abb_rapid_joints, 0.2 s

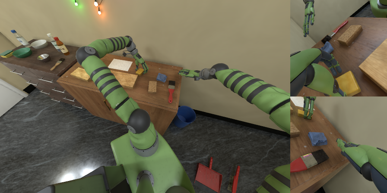R joints -27 61 36 76 -40 35 -7, 516 341 867, 1 4 -100, 22 98 4, 31, tips 63 122 85, 27 162 112, 4 173 119. L joints -61 -42 -98 89 -19 79 -102, 295 697 822, 1 -2 -100, -51 86 -2, 74, tips 15 4 144, 24 -85 144, 6 -85 144. Torso joints 309. Camera 6 67 1411, 27 50 -82, 88 -48 0
T_ROB_R: MoveAbsJ [-26.6,60.6,36.0,76.1,-40.5,35.3,-7.1], vmax, fine, tool0;
T_ROB_R: g_MoveTo 31.3;
T_ROB_R: Set_thumb [62.9,121.6,84.7];
T_ROB_R: Set_index [27.3,162.4,112.2];
T_ROB_R: Set_middle [4.2,173.5,118.8];
T_ROB_L: MoveAbsJ [-60.9,-41.9,-97.9,88.9,-19.4,79.0,-101.6], vmax, fine, tool0;
T_ROB_L: g_MoveTo 74.0;
T_ROB_L: Set_thumb [15.1,4.0,144.2];
T_ROB_L: Set_index [23.6,-84.9,143.8];
T_ROB_L: Set_middle [5.7,-85.2,143.9];
Set_torso [308.8];

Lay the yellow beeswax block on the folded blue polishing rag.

T_ROB_R: g_MoveTo 30.7;
T_ROB_R: Set_index [27.3,162.5,112.1];
T_ROB_R: Set_middle [4.2,173.0,119.3];
T_ROB_L: MoveAbsJ [-60.9,-41.9,-97.8,89.0,-19.4,78.9,-101.6], vmax, fine, tool0;
T_ROB_L: g_MoveTo 70.2;
T_ROB_L: Set_thumb [15.1,1.0,145.2];
T_ROB_L: Set_index [23.6,-81.9,143.8];
T_ROB_L: Set_middle [5.7,-82.2,143.9];
